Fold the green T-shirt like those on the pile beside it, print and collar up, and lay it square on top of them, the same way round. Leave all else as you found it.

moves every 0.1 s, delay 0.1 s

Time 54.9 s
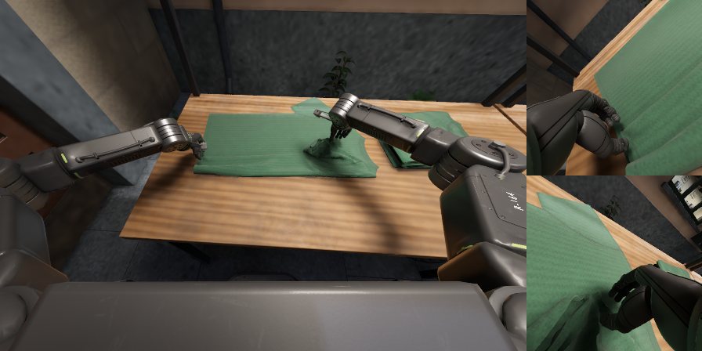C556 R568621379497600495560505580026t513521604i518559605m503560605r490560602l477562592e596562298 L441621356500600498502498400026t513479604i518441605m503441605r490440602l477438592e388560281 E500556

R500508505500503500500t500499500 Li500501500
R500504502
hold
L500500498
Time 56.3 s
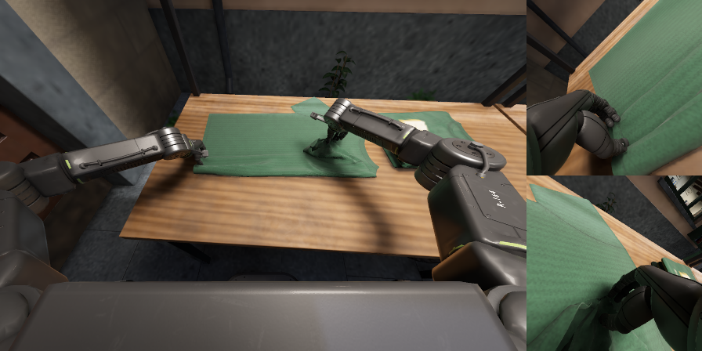C556 R568626381498600497563504578026t513520604i518558605m503559605r490559602l477561592e592565299 L442626354500600497502497400027t513480604i518441605m503441605r490441602l477439592e388562281 E500556

R500503499501500500500 L501504499501500500500
L500501499
R500500499 L500500499
hold
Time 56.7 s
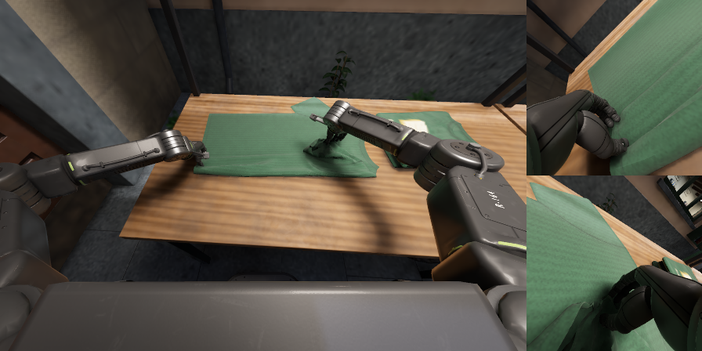C556 R568627382498600497563503578026t513520604i518558605m503559605r490559602l477561592e592565299 L442627354500600498502498400026t513480604i518441605m503441605r490441602l477439592e388562281 E500556

hold
Rt500502500m500499500r500496500l500496500 L500500500t500497500i500501500m500501500r500504500l500505500
Rt501508498i500496499m500497499r500494500l500494500 Lt501488497i500506499m500503499r500506500l500506500
Rt500503500i500497500m500496500r500497500l500497500 L500500501t502475492i500513497m500507498
Rt501509498i500495499m500497499r500497500l500497500 L500500501t504466484i499519493m500511496r500504500l500504500
Rt502520493i500490497m500494498r500498500l500498500 L500499501i499516494r500503500l500503500
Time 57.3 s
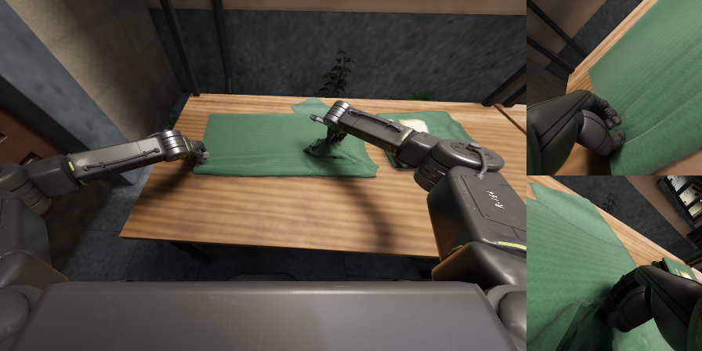C556 R568627382498600498563503578019t513525604i518556605m503556605r490555602l477556592e592565299 L442627354500600498502498400005t514465600i518449604m503446604r490446602l477444592e388562281 E500556

Rt504532484i499483494m500491496r500497500l500497500 L500499501t503482490i499513495m501507498r500504500l500504500
Rt503528485i499484494m500491497r500497500l500497500 L500499502t503485492i500515495r500504500l500504500
Rt503520489m500493498r500497500l500497500 Li500516494m501505499
Ri500485494r500497500l500497500 L500499502t503483491i500517494m500506499r500503500l500503500
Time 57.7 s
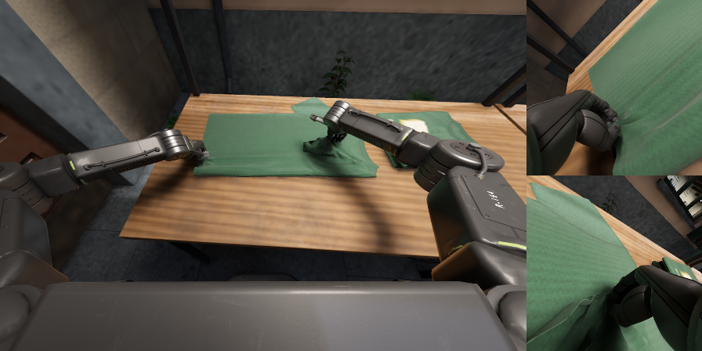C556 R568627382498600498563503578000t514541598i517551604m503549602r490551602l477553592e592565299 L442627355500600498502498400000t514458598i518449604m504451603r490450602l477449592e388563281 E500556

Rt503518490i500483494m501495499r500497500l500497500 Lt503482490i498518493m500507498r500503500l500503500
Rt503518489i500482493m501494498r500497500l500497500 L500499501t503481489m500507498r500503500l500503500
Rt503519489i500481493m501493498r500497500l500497500 L501499501i498519492m500508497r500503500l500503500
Ri500480492 L500500502t505480488
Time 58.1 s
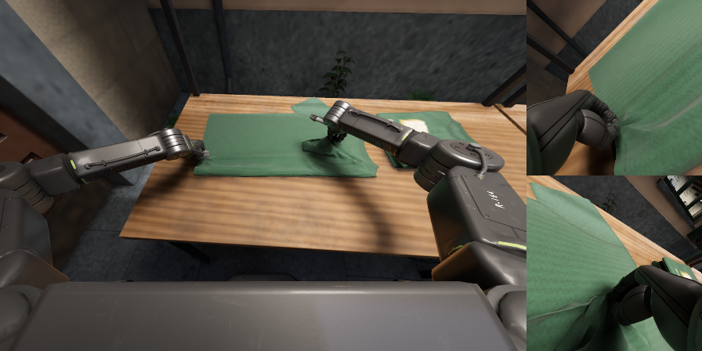C556 R568627382498600498563503578000t514542599i516551605m504548603r490548602l477550592e592565299 L442627355500600498502498400000t512458599i514450605m503453603r490454602l476452592e389563281 E500556

Rt503520488r500498500l500498500 Li502520491r500502500
Rt502520488m500493497r500498500l500498500 L500500501i503521491m501508497l500501500
Ri493483493m500492497r500498500l500498500 Lt505479487l500502500
Rt502521487r500498500 Li497521491r500501500
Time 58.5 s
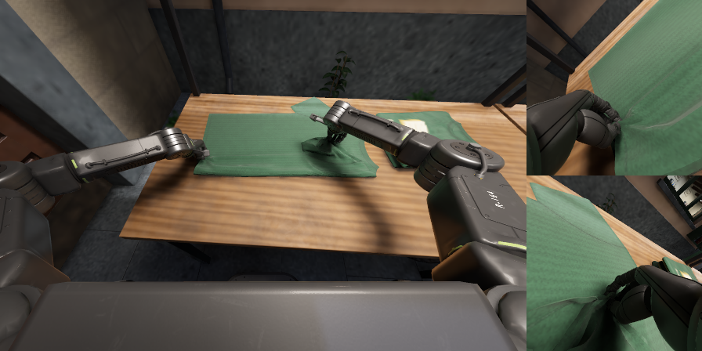C556 R568627382498600498563503578000t516543599i524548604m504547604r490545602l477547592e592565299 L442628356500600498502498400000t513457599i518450605m503454604r490456602l476454592e389563282 E500556

Rm500491497r500498500l500498500 Lr500501500
Rt502522486 Lm501508497
Ri491484492r500498500l500498500 Li498522490r500501500
Rt501523485i491483492m501492496 Lt503479487l501501500
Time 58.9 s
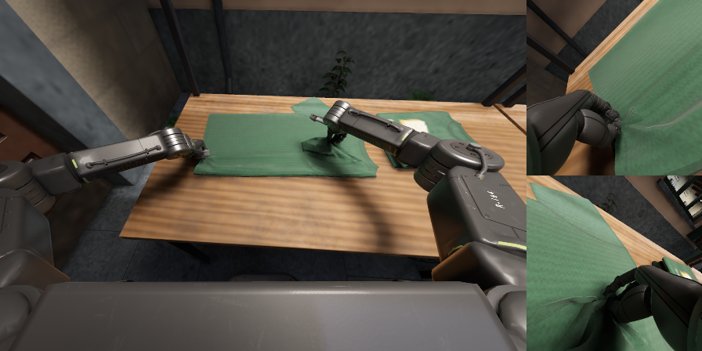C556 R568627382498600498563503578000t516542600i525547605m503545604r490543602l477545592e592565299 L442628356500600498502498400000t514457599i520450606m504454604r490457602l476455592e389563282 E500556

Lr500501500
Lm500509496
Ri493481491m501492496l500499500 L500499499t504479486i499523490
Ri494480491r500499500 Lr500501500
Lt505478486l500501500
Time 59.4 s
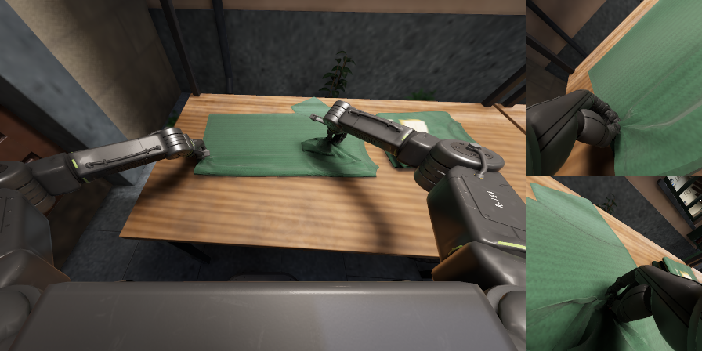C556 R568627382498600498563503578000t515544600i522548605m503546604r490542602l477544592e592565299 L442627356501600498502498400000t513457600i517450606m503454604r490458602l477456592e389563282 E500556

R500499499m502491496
R500496498500498500500i496479490 L500498498i498524489m501509495r500501500
R500492496500497500500i497478490m502490495 L500497497m501510495
R500488495500495500500 L500495496
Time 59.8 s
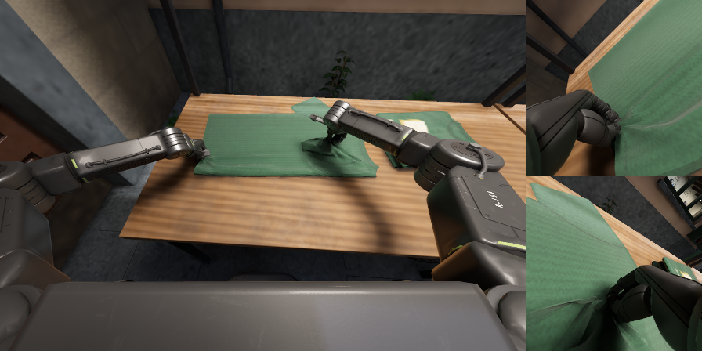C556 R568627381498600497562503578000t513544600i520549606m503547605r490541602l476543592e592565299 L442627356500600498502498400000t513457600i518450606m503455605r490459602l477457592e389563282 E500556

R500485493500494500500 L500494495t504477485l500501500
R499482493499493500500t504522485e510489495 L500493494r500501500
R499481492499493500500e510488496 L500492493
R499480492499493500500 L501491493499499500500
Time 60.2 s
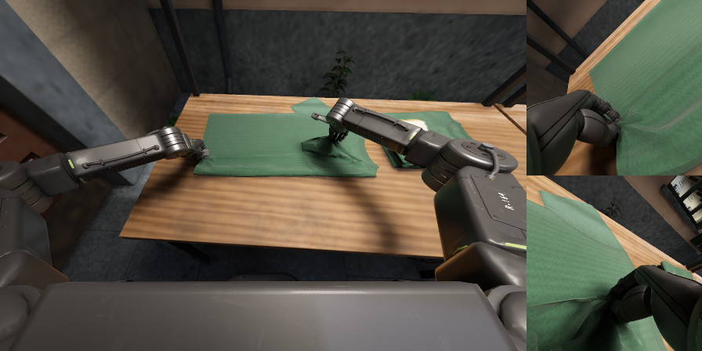C556 R568623380498600497558503582000t513544600i519549606m504547606r490541602l476543592e595564298 L442626355500600498502498400000t514456600i520450606m503456604r490459603l477458592e388562281 E500556

R500480492499492501500 L501491493
R500480492499492501500 L501491494
R500481493499492501500 L500492494499500501500
R500483493500494500500 L500493495
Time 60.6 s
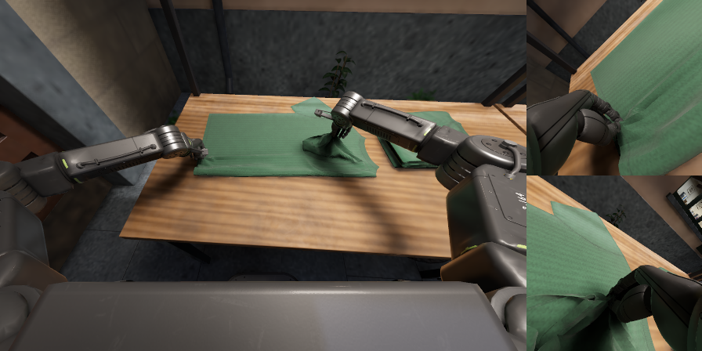C556 R568617378498600496551504586000t513544600i518549606m504547606r490541602l476543592e599560296 L442623353501600497503497400000t514456600i520450606m503456604r490460602l477458592e387561280 E500556

R499486495500495500500 L500494495
R500491496
hold
R500497498
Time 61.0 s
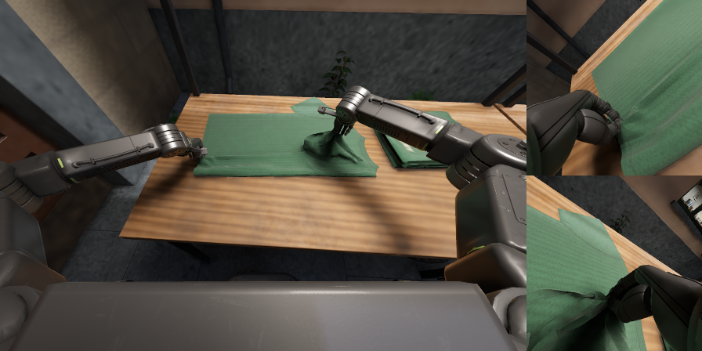C556 R568613376498600496546505589000t513544600i518549606m504547606r490541602l476543592e601558295 L442622352500600497502497400000t514456600i520450606m503456604r490460602l477458592e387560280 E500556

hold
hold
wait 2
R500494495500498500500 L500497497
R500489491500496500500 L500495494
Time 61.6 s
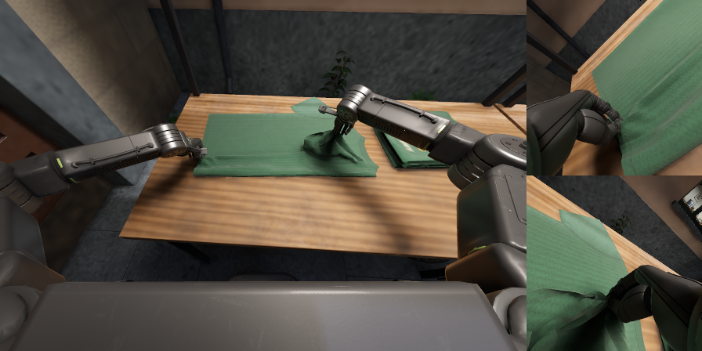C556 R568612376498600496545505589000t513544600i518549606m504547606r490541602l476543592e602558295 L442622352500600497502497400000t514456600i520450606m503456604r490460602l477458592e387560280 E500556

R500482486500494500500 L500493491501500500500
R500478483500493500500 L501492489
R499475480500492500500 L501491488
R500473478500491500500e517483485 L501490488501500500500
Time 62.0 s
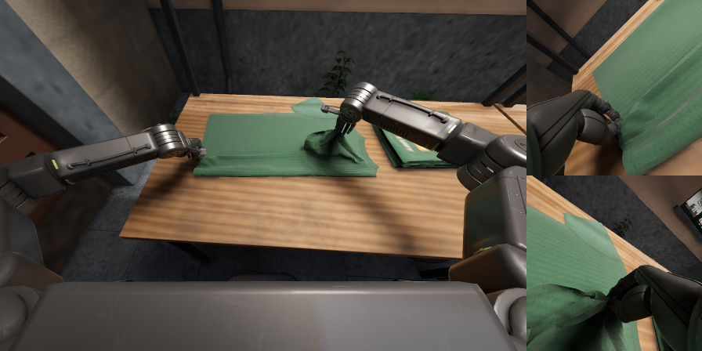C556 R567608373498600496541505591000t513544600i518549606m504547606r490541602l476543592e605556292 L442620350500600497503497400000t514456600i520450606m503456604r490460602l477458592e386560278 E500556

R500472475499490501500e517478485 L500490487501500500500
R499472473499489501500e518480482 L501490485
R499474471499489501500i498477489e517484482 L500491484501500500500
R499475469499488500500 L500491483502500500500e494495492
